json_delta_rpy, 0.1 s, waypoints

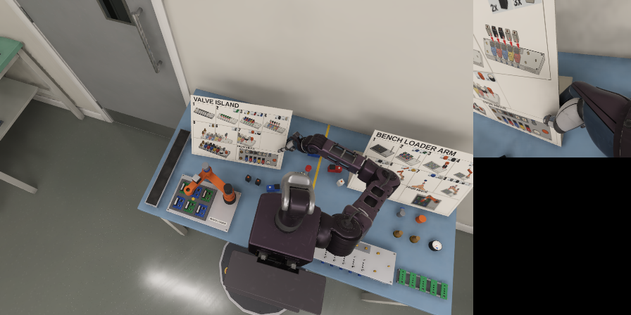R 437 66 915, -42 67 -61, 86 8 -50, 0, tips 12 31 104, 18 41 105, 5 41 105, -9 36 47, -18 35 43. Base. Camera -140 56 2076, 39 14 -91, 28 -96 -3

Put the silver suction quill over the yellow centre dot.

{"arm": {"position": {"x": -2.8, "y": 0.5, "z": -0.3}, "rotation": {"roll": 0.0, "pitch": 0.1, "yaw": -0.6}, "thumb": {"thumb_x": 3.9, "thumb_y": 24.1, "thumb_z": -11.4}, "index": {"index_x": -1.6, "index_y": -12.5, "index_z": -5.7}, "middle": {"middle_x": -1.4, "middle_y": -11.6, "middle_z": -6.7}, "ring": {"ring_x": 0.8, "ring_y": -0.7, "ring_z": 0.7}, "little": {"little_x": 0.4, "little_y": -0.5, "little_z": 0.4}}, "base": {"forward": -0.1, "left": 0.0, "turn_left": 0.0}}
